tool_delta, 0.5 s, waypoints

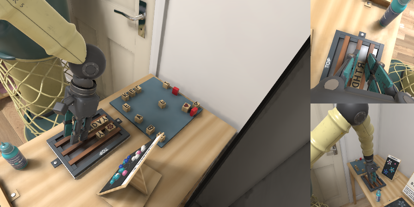R -190 487 331, -23 94 -25, -73 0 68, 26. Camera 536, 7 71 70, 99 -10 0

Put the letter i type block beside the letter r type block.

R506500480
